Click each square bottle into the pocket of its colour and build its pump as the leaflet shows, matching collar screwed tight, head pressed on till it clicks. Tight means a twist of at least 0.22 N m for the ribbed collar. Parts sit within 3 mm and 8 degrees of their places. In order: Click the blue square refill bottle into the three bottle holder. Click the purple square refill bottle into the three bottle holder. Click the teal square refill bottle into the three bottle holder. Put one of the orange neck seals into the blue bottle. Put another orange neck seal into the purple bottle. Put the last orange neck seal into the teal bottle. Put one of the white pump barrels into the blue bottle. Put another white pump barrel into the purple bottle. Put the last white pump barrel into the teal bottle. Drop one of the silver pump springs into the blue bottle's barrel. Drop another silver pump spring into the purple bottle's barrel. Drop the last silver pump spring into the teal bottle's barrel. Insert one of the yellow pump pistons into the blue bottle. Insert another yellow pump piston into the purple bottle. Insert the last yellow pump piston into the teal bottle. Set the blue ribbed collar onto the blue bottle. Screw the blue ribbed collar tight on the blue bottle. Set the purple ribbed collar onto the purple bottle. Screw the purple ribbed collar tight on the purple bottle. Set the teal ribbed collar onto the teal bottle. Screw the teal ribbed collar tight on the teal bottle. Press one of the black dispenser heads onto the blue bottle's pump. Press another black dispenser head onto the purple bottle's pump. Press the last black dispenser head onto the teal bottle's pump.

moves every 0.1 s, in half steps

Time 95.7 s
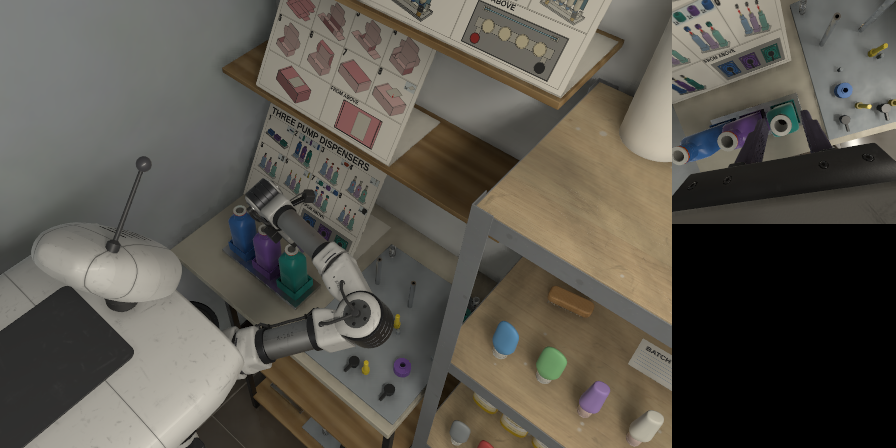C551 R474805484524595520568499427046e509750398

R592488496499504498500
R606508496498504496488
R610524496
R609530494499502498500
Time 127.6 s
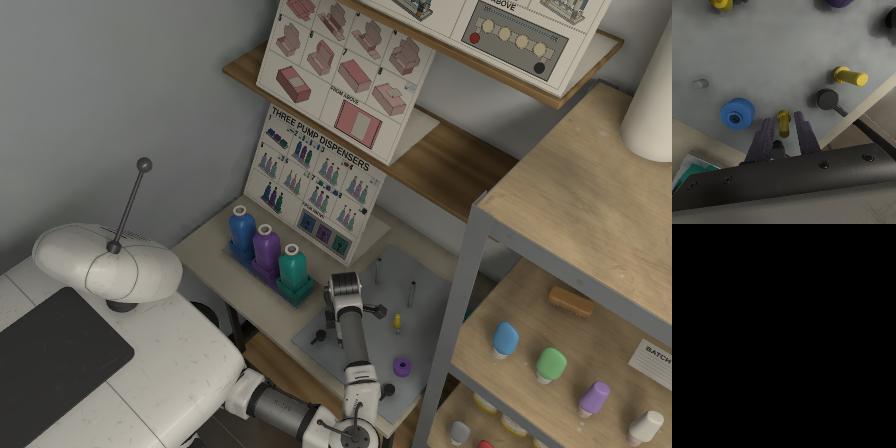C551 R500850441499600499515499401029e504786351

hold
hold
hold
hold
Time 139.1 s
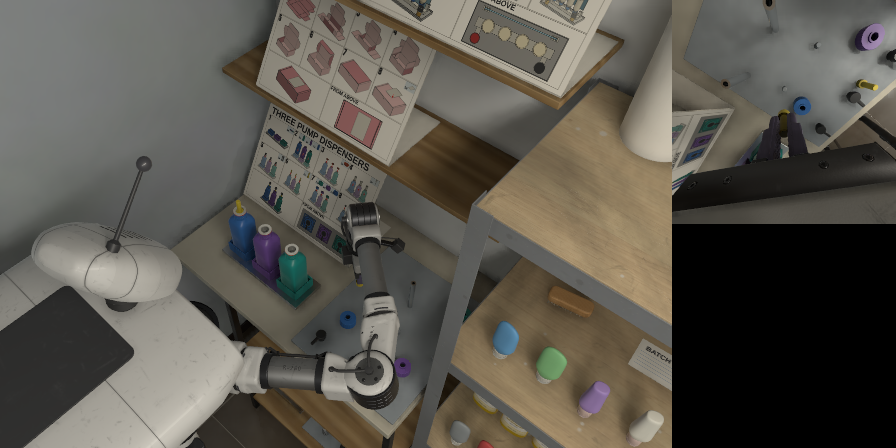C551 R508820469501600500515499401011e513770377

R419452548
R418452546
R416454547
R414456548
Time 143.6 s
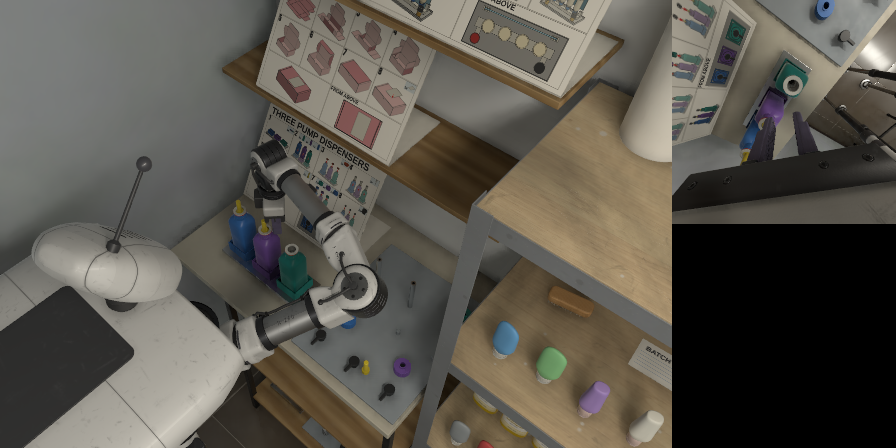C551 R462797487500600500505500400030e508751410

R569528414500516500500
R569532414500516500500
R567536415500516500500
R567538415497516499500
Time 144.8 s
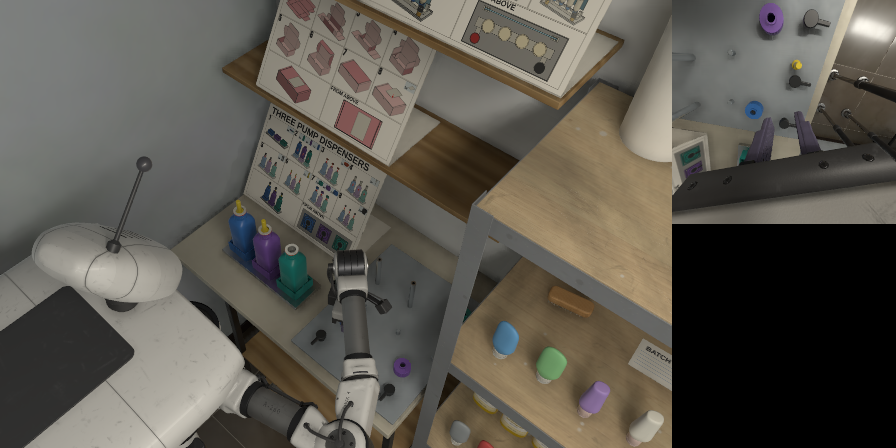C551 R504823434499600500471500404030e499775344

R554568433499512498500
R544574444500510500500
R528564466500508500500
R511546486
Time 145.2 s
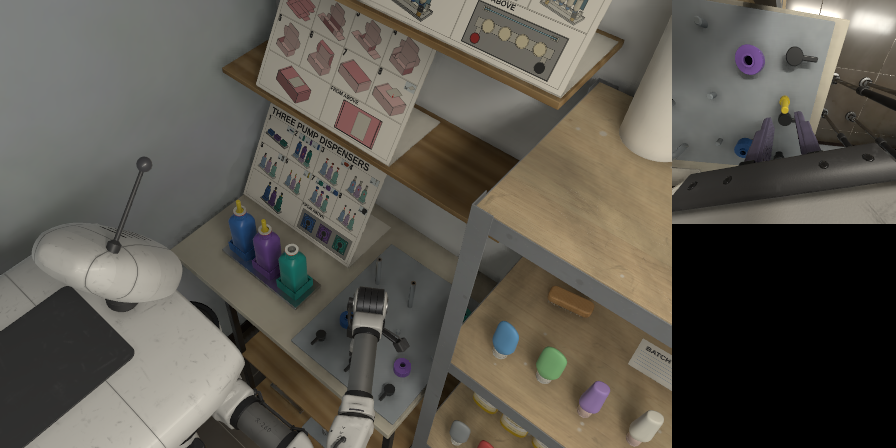C551 R513837423499600500464500407030e492783335

R503524496
hold
hold
hold
hold
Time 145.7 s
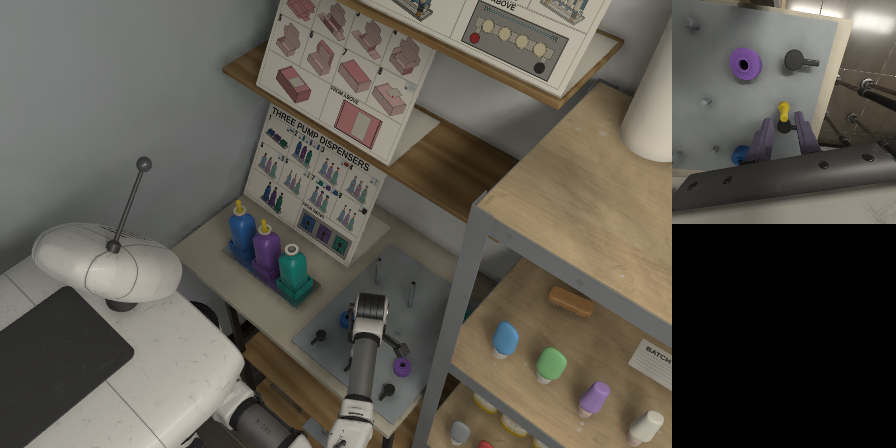C551 R513840422499600500464500407030e491784334

R500514500
R501528502
R500536500
R500536500
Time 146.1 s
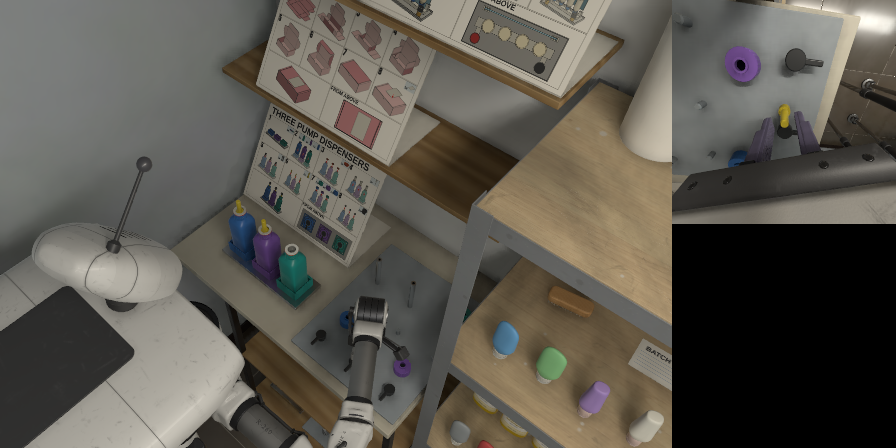C551 R513845422499600500464500407030e491786334

R500530500
R500518500
R500508500
hold
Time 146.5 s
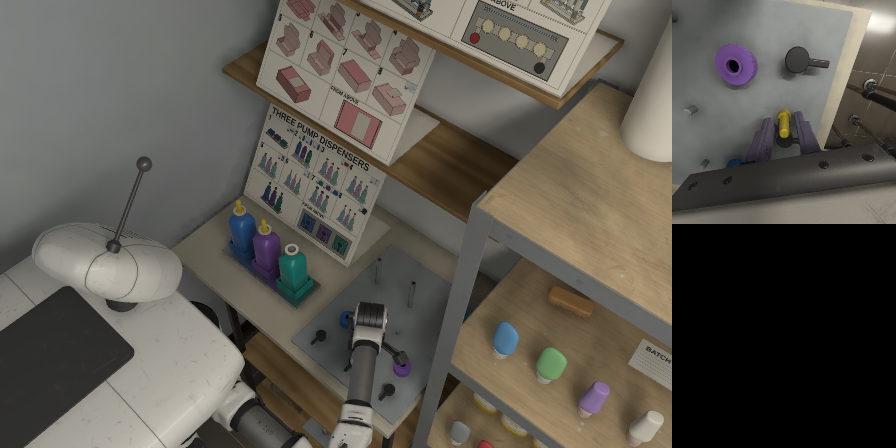C551 R513849422499600500464500407030e491789334

hold
R500500500500500500470
hold
hold
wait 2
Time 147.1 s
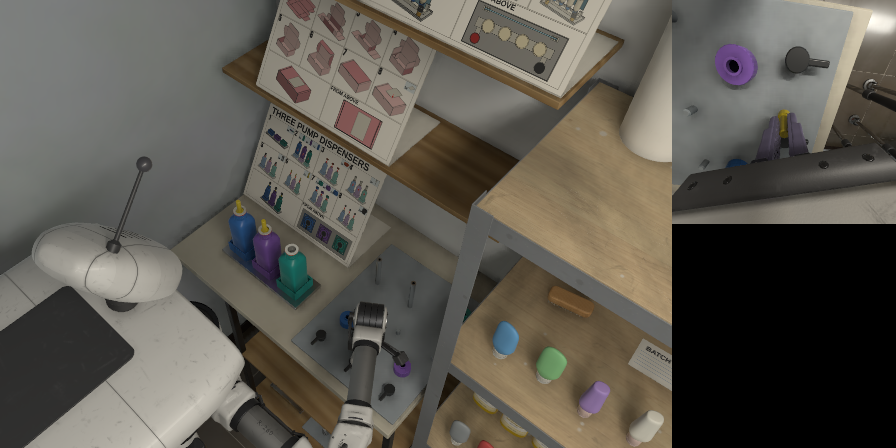C551 R513850422499600500464500407011e491789334

hold
hold
hold
R498480501
R496456506
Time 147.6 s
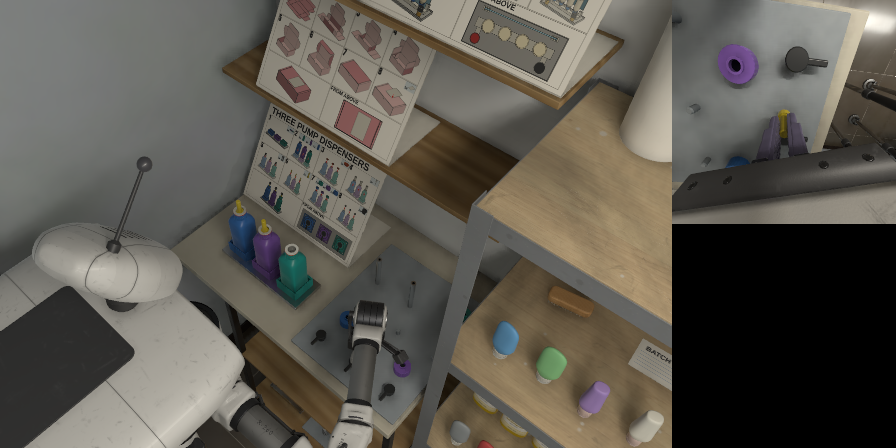C551 R513847422499600500464500407011e491788334

R488432520
R475420535499500498500
R462420553
R454424564
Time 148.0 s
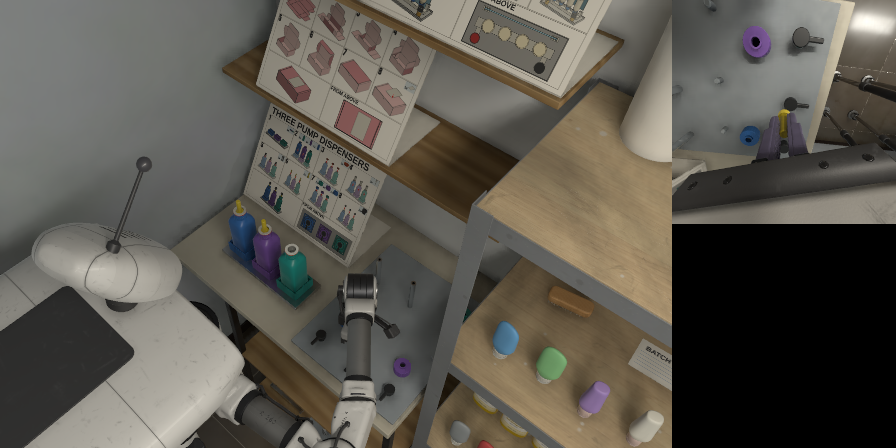C551 R507831431501600500463500407011e496779340

R448430571
R446436574
R445440577e541462582
R443442578501500502500
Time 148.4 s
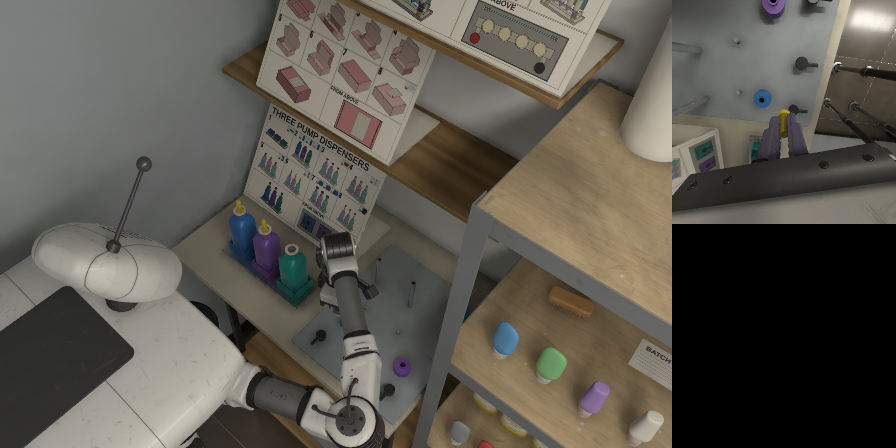C551 R496817446500600499463500407011e505770355

R443446578
R442448581
R440450582
R440452582
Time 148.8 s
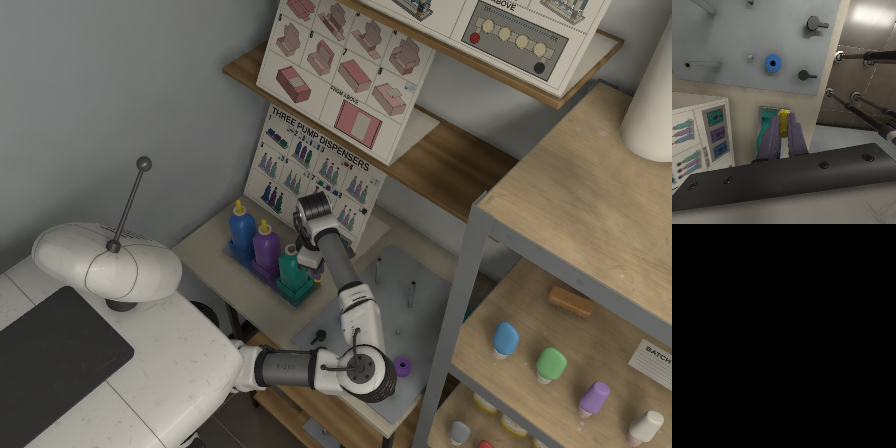C551 R483806463500600499463499407011e510760375

R439456584
R439464584
R443484578501500502500
R452506564
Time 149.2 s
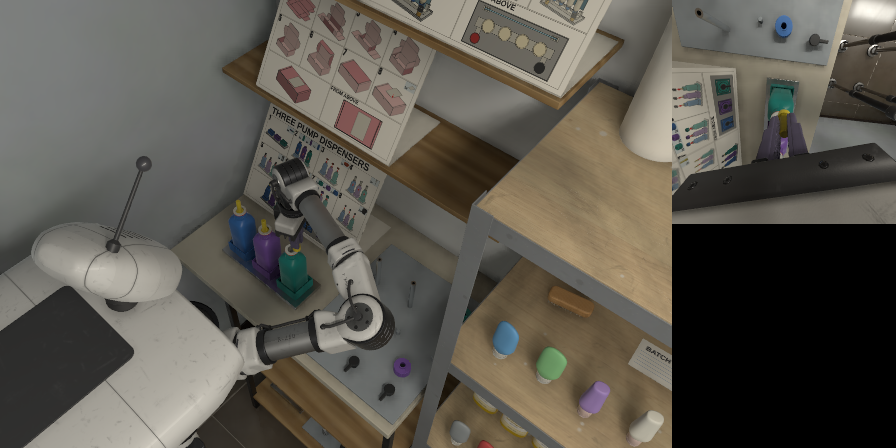C551 R471800480500600499463499407011e510752397

R471524539
R487530518
R496520504
R500508500
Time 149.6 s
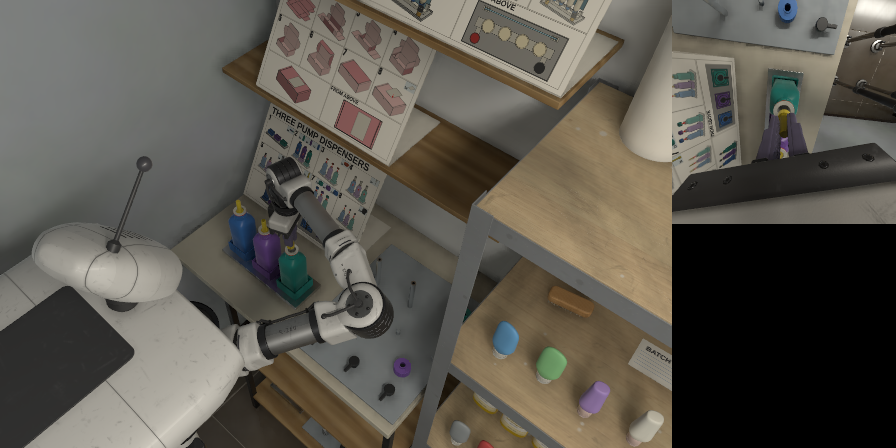C551 R468805484500600500463499407011e510753404

hold
hold
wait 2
R501502502
R503506501
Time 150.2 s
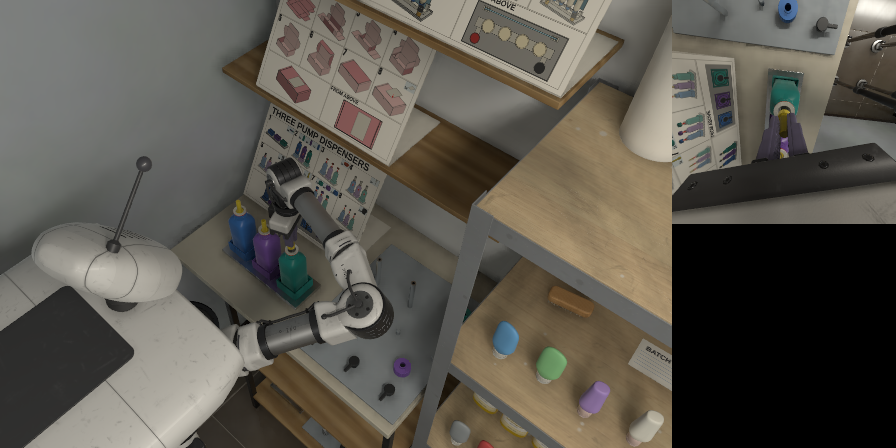C551 R468805484499600500463499407011e510753404

R502510499
R500512500
R500516500
R500518500
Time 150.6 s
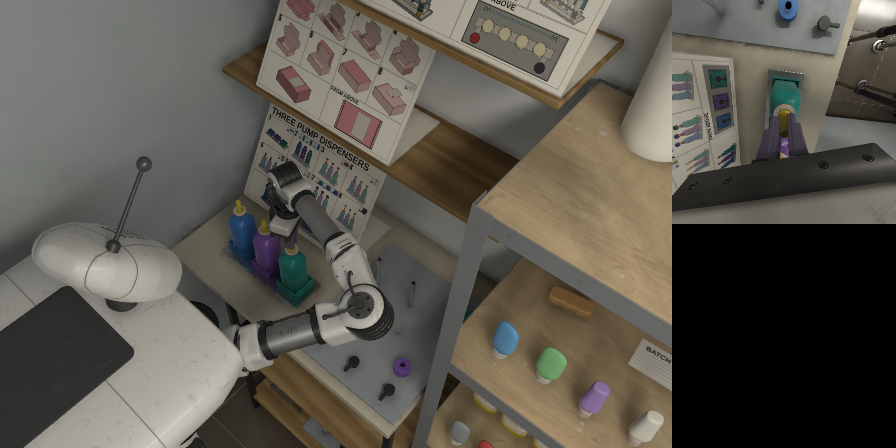C551 R468808484499600500463499407011e510754404

R500516500
R500512500
R500506500
hold
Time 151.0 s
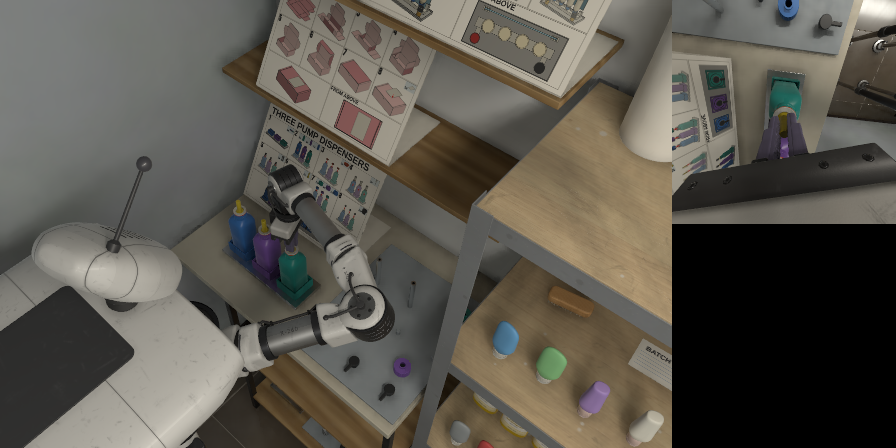C551 R468810484499600500463499407011e511756404

hold
R500500500500500500515
hold
hold
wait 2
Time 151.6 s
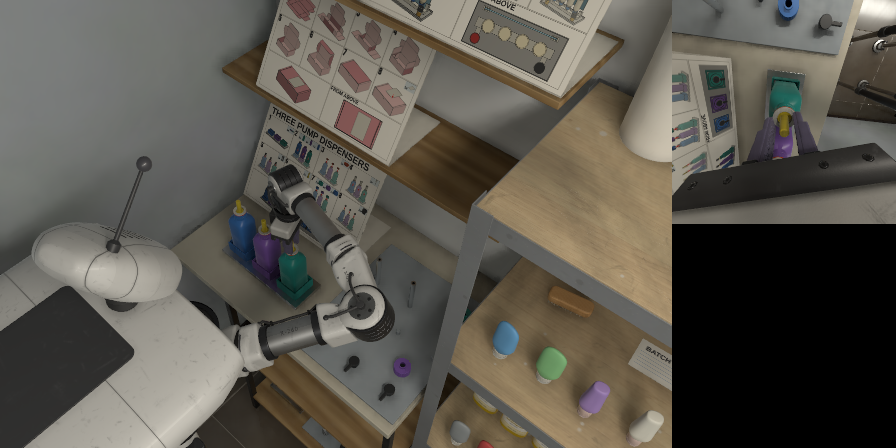C551 R468810484499600500463499407026e511756404

hold
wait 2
R500482500
R502464499500498500500
R511454495500494500500
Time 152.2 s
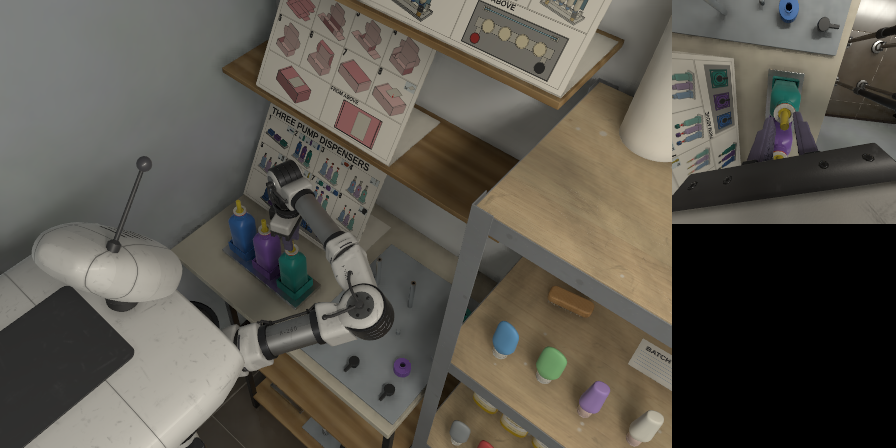C551 R469806484500600500464500407026e510754404

R520456490500488500532
R534470478500478500500
R545492469500466500500
R557524458500452500500
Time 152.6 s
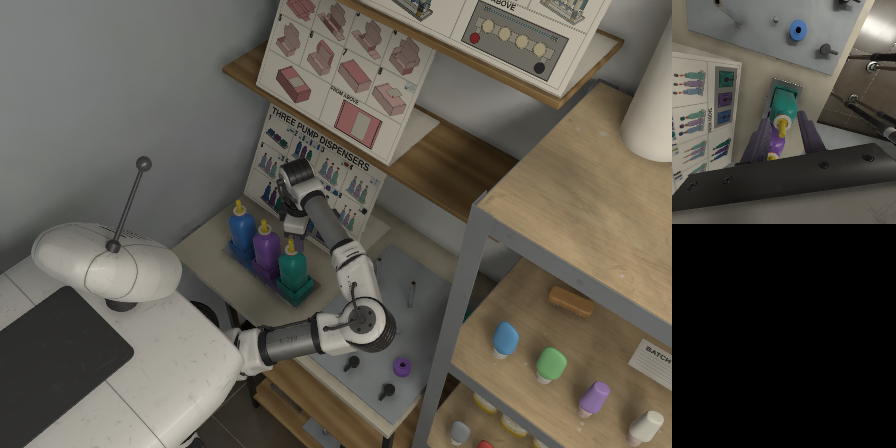C551 R477801479499600500483500401044e511755398

R563550451500444500500
R563568448499444498500
R561574452499446498500
R555578454500450500500
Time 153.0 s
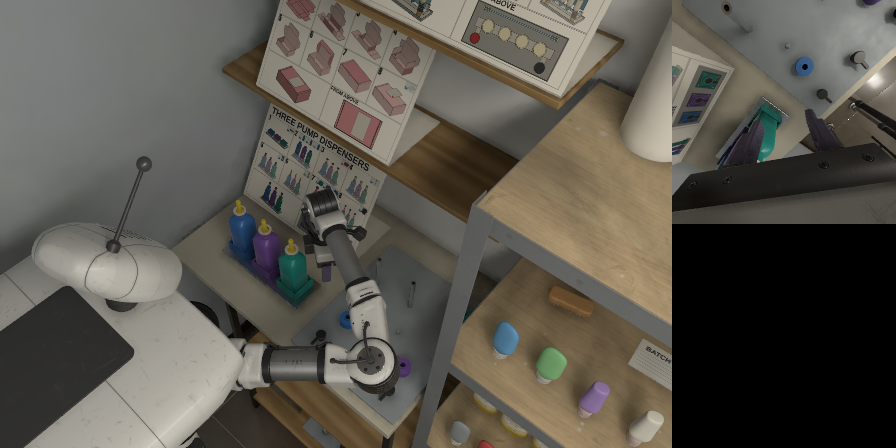C551 R490815468499600500524500403058e514769384

R552582456500452500500
R549586460500454500500
R546588461499456498500
R539588467499464498500
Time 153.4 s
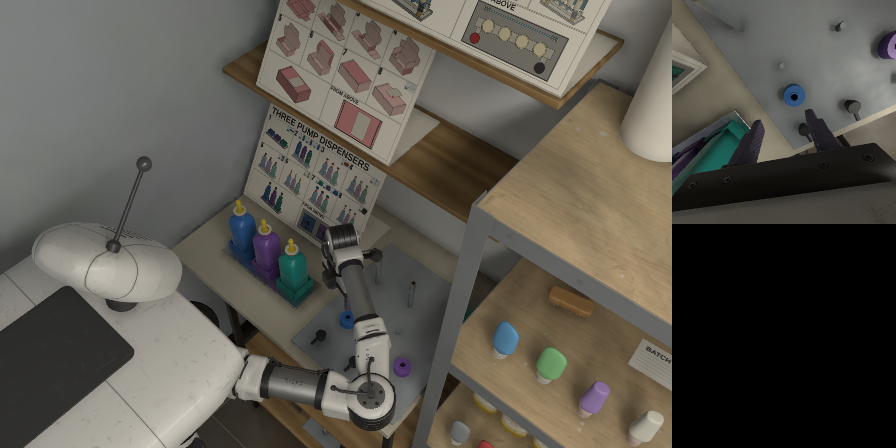C551 R500834460499600500554500416058e512782372

R529586474500472500500
R517568485500482500500
R508544494
R502520499
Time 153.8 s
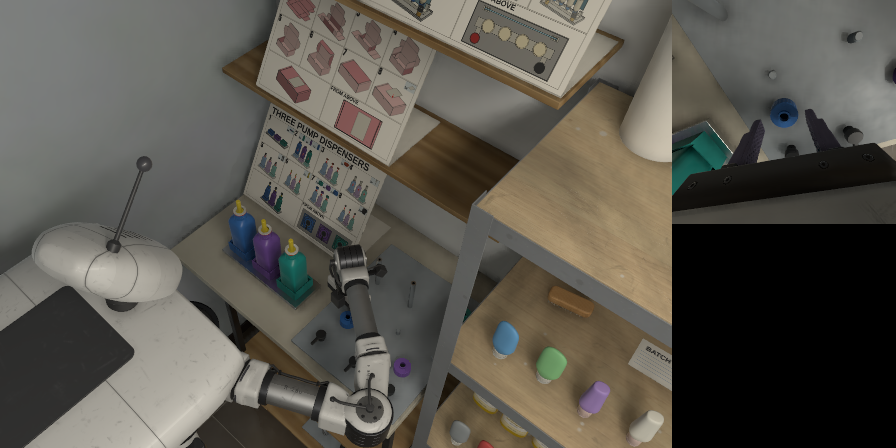C551 R503846457499600500563500422058e511790367

R500506500
hold
R500500500
R500502500
R500512500499500498500
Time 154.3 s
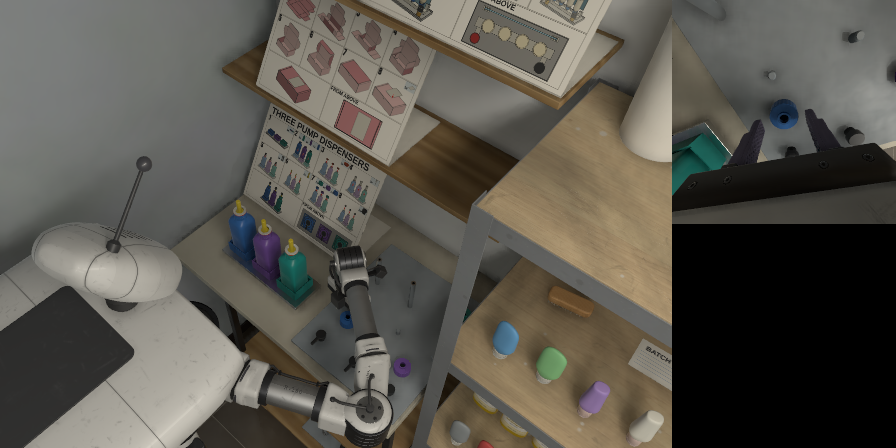C551 R503847457499600500562500422058e511790367

R500522500
R501530502
R501532502
R500526500
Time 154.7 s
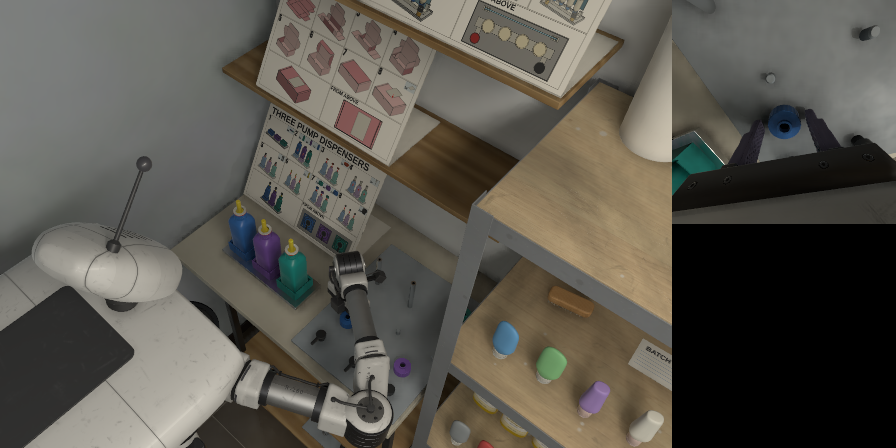C551 R503853457500600499563499422058e511792367

R500516500
hold
R500502500
R500500500500500500493
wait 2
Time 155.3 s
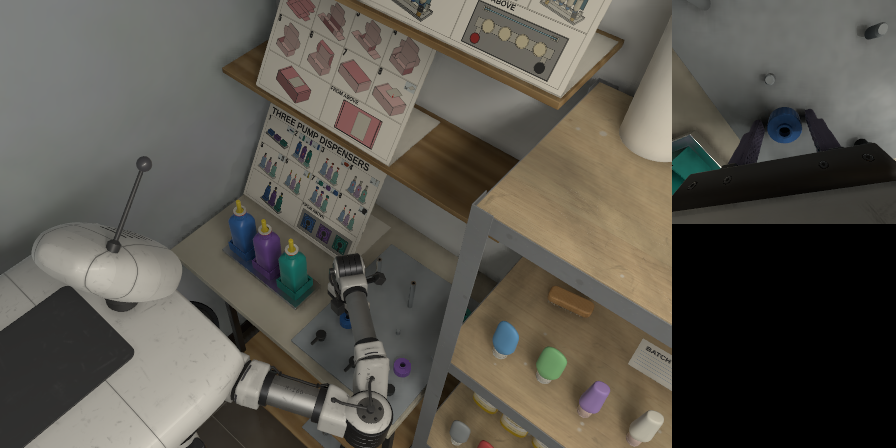C551 R503855457500600499563500422058e510793367

R500500500500500500504
R500500500500500500504
R500500500500500500504
hold
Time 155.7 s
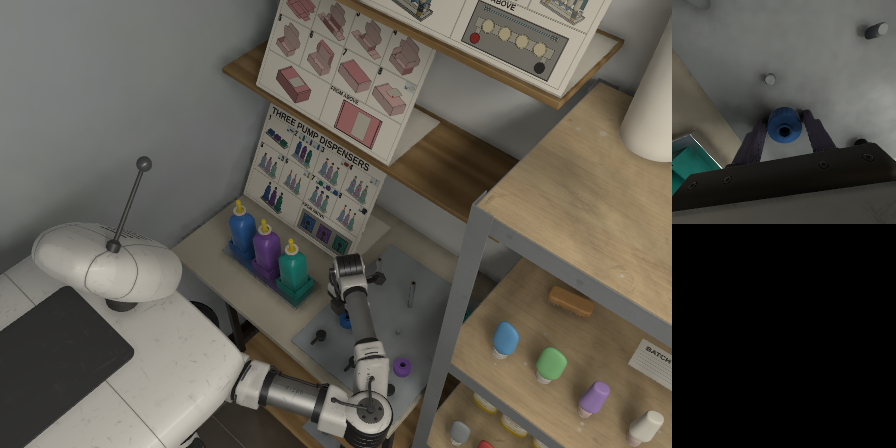C551 R503855457500600499563500422052e510793367

hold
R500500500500500500504
R500500500500500500504
R500500500500500500504
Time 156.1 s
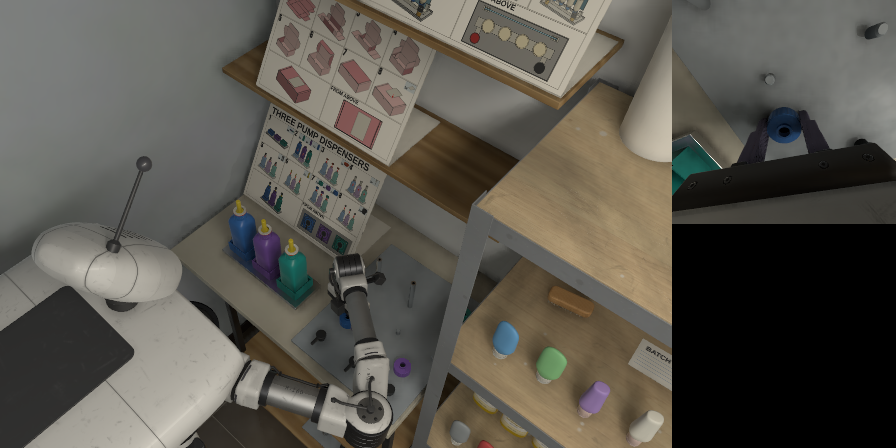C551 R503855457500600499563500422042e510793367

hold
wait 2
R499480503
R496456506
R488430520499496498500
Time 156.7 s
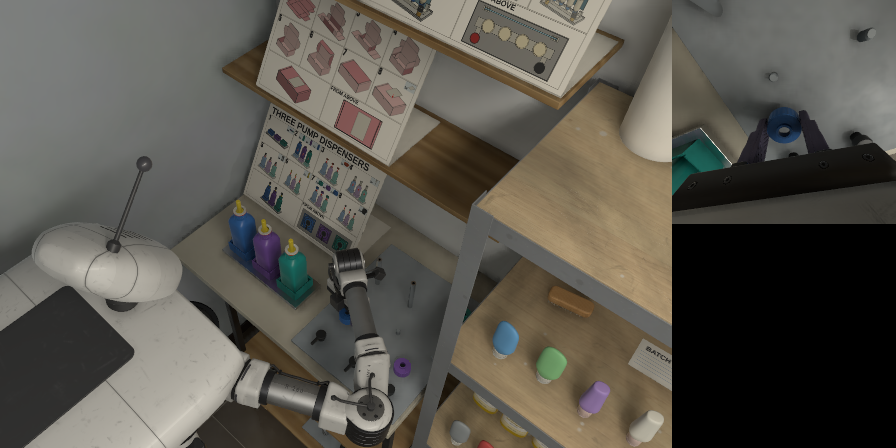C551 R502849458500600499563499422042e511791368

R480414537501492497500
R471410553501490497500e518458558
R464416563501490497500
R460424567503488496500
